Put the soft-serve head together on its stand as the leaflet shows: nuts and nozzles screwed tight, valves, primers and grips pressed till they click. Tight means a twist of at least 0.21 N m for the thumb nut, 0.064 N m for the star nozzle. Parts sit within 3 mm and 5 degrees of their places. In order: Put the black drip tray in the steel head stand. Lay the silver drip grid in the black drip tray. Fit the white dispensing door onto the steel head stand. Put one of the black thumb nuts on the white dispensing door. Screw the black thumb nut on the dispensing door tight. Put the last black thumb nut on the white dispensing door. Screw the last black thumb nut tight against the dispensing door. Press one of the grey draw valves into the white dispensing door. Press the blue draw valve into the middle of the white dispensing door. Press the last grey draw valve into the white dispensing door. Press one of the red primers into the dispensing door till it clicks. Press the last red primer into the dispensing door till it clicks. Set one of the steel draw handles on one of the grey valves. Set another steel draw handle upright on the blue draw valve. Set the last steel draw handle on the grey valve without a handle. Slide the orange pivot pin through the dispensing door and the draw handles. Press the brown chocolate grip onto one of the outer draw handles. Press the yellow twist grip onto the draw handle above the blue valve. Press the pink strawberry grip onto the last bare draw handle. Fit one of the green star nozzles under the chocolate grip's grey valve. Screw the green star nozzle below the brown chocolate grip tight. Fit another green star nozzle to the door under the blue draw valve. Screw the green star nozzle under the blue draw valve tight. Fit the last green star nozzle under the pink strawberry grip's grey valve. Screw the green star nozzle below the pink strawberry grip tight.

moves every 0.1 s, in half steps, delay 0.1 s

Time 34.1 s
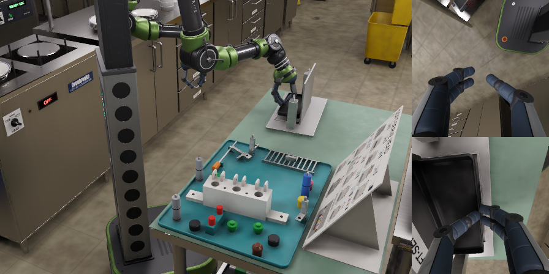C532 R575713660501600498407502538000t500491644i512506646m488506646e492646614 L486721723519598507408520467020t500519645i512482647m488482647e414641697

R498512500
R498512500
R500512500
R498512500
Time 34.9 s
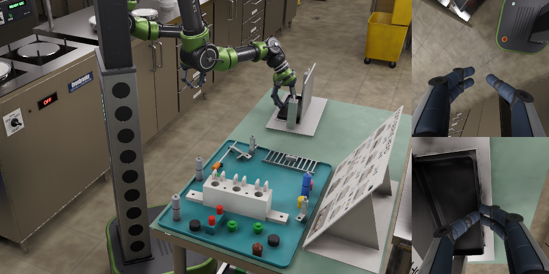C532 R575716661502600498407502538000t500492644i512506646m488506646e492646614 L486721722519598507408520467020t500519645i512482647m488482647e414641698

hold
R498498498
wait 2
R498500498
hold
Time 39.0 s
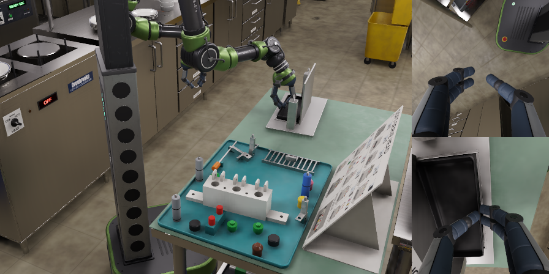C532 R575716660501600494407503537000t500491644i512506646m488505645e493646615 L487721723519598507408520467020t500519645i512482647m488482647e414641697

R499500494
R499500492
R497502493
R496502497
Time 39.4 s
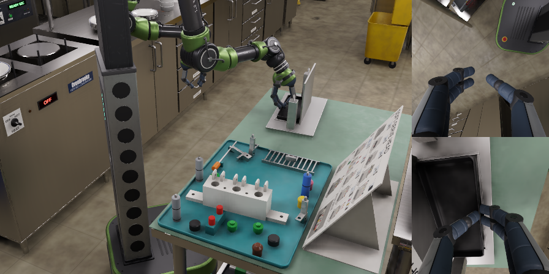C532 R575716659501600494407503537000t500491644i512506646m488506645e492646615 L486721723519598507408520467020t500519645i512482647m488482647e414641697

R497502506
R498502510
R498504514
hold
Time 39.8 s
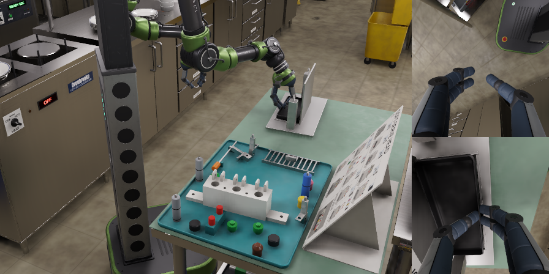C532 R575716660501600494407504537000t500491644i512505646m488505645e493646615 L486721722519598507408520467020t500519645i512482647m488482647e414641698

R500504510m500486493
R501504506
R500504502
R500504500
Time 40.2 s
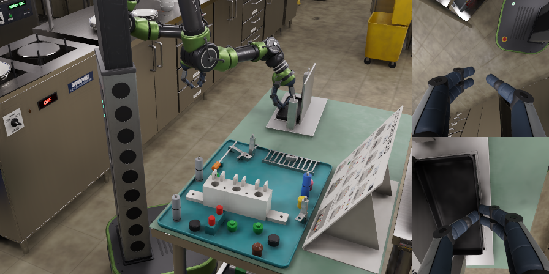C532 R575716660501600494407504537000t500491644i512505645m488505645e493646615 L486721722519598507408520468020t500519645i512482647m488482647e414641697

hold
hold
hold
hold
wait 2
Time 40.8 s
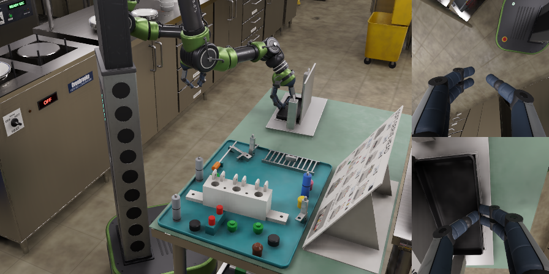C532 R575716660502600494407504537000t500491644i512505645m488505645e493646615 L486721722519598507408520467020t500519645i512482647m488482647e414641697

hold
R500500500
hold
hold
hold
R498498500
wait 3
Rt500513495i500489494m500490496
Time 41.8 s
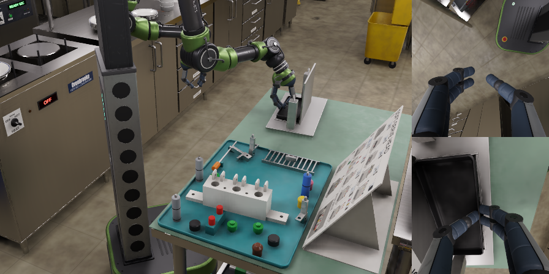C532 R575716660501600494407503537000t500490644i512505646m488505645e492646615 L486721723519598507408520467020t500519645i512482647m488482647e414641697

Rt500504499i500497499m500497499
Rt500499500i500501500m500501500
Rt500498500i500502500m500502500
Rt500497500i500503500m500503500
Rt500496500i500505500m500506500
Rt500493500i500508500m500510501
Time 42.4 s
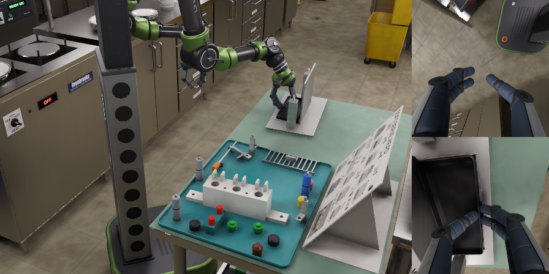C532 R575716660501600494407504537003t500487645i512508646m488507645e492646615 L486721723519598507408520467020t500519645i512482647m488482647e414641697

R498500498t500495500i500507500m500510501
Ri500506501m500506501
Rt500500501
R498496500
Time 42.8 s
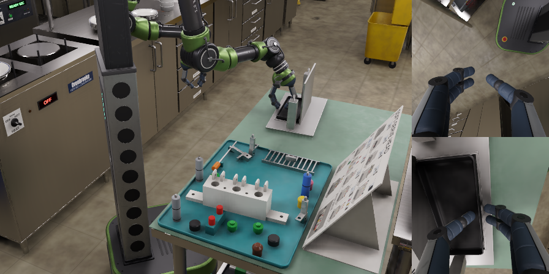C532 R575716660501600494407504537017t500482645i512516646m488517646e492646615 L486721723519598507408520467020t500519645i512482647m488482647e414641697

R498486500
R498470502
R498446500
R496424497
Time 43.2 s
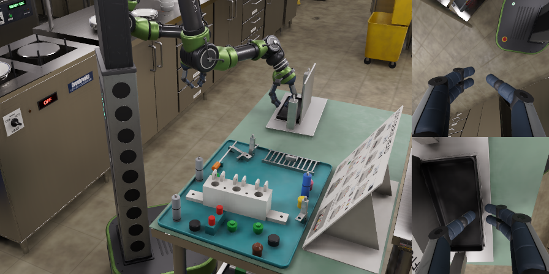C532 R575714660501600494407504537017t500482646i512517647m488517646e492646615 L487721723519598507408520467020t500519645i512482647m488482647e414641697

R497398493
R499382486500504500500
R499376473502516502500
R497380459502530502500
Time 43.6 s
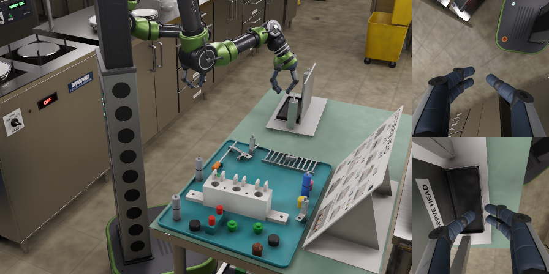C532 R575696659502600494408504538017t500482646i512517647m488517646e491646613 L486721723519598507408520467020t500519645i512482647m488482647e414641697

R494396442502540502500
R493416428502544502500
R492440411501546504500
R491460401503546505500
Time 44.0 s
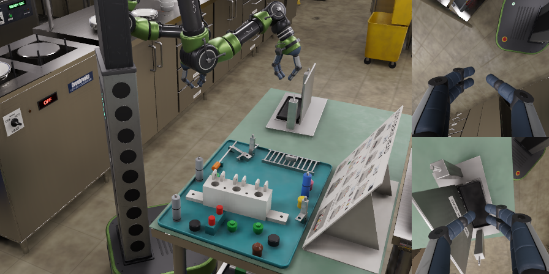C532 R574679649500600496418502558017t500482646i512517647m488517646e492646613 L486721723519598507408520467020t500519645i512482647m488482647e414641697

R492478399504548503500
R492494399502546502500
R491506403502546502500
R491512403502546500500
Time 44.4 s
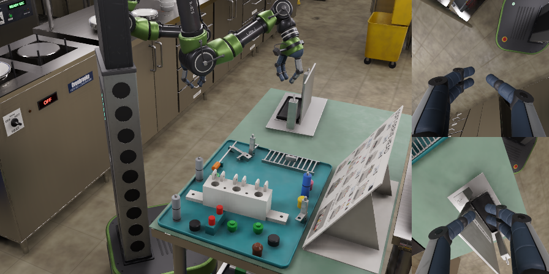C532 R573676632497600499437499578017t500482646i512517647m488517646e491647610 L486721722519598507408520467020t500519645i512482647m488482647e414641697

R493520405502546500500
R492526407502546500500
R492532409502546500500
R492534411502546500500
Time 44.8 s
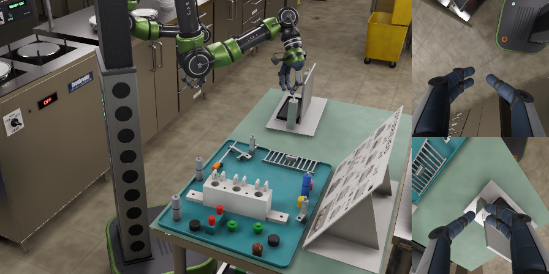C532 R572679616496600502460497592017t500482646i512517647m488517646e488647606 L486721722519598507408520467020t500519645i512482647m488482647e414641697

R492536411502546500500
R492538411502546498500
R492538411502546498500
R494538411502546498500
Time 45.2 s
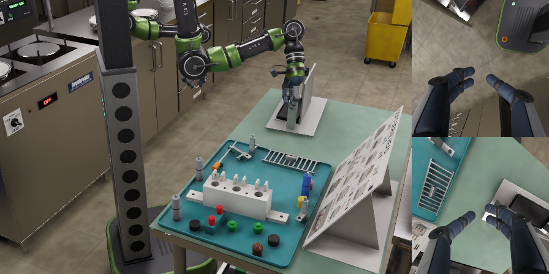C532 R571686601497600505487495599017t500482646i512517647m488517646e487647604 L486721722519598507408520467020t500519645i512482647m488482647e414641697

R494540409502546498500
R492544407502546498500
R489548405502546498500
R487550402502544498500
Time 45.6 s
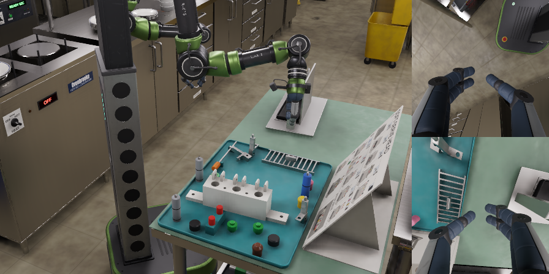C532 R570693585500600508514493599017t500482646i512517647m488517646e487647603 L486721722519598507408520467020t500519645i512482647m488482647e414641697

R487554404500542498500
R487556412500538498500
R492554432500530498500
R496548453500520498500
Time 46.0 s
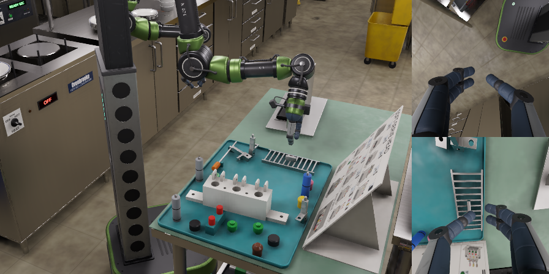C532 R569703569502600509538491592017t500482646i512517647m488517646e490647601 L486721722519598507408520467020t500519645i512482647m488482647e414641697

R498532475
hold
hold
hold
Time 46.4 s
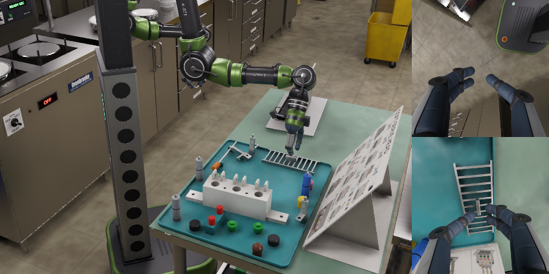C532 R569708565504600509543490590017t500482646i512517647m488517646e491647600 L487721722519598507408520467020t500519645i512482647m488482647e414641697

hold
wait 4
R496508499t500495500i500505500m500504500
R496518499t500493500i500506500m500506500
R494530499
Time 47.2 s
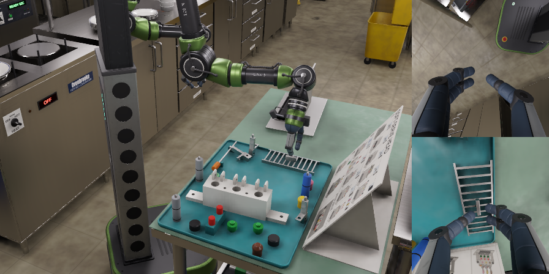C532 R569708565504600509543491590019t500482646i512518647m488518646e491647600 L487721722519598507408520467020t500519645i512482647m488482647e414641697

R496536499
R496532499
R498524500
hold
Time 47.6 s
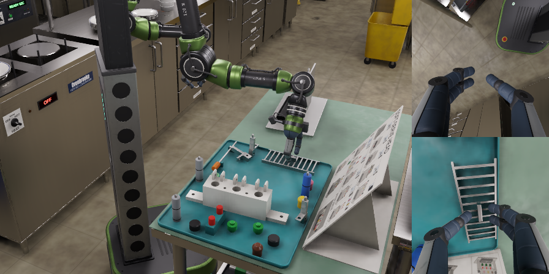C532 R568714565503600509543491590030t500476646i512522647m488523646e492647600 L486721722519598507408520467020t500519645i512482647m488482647e414641697

hold
R498502500
hold
hold
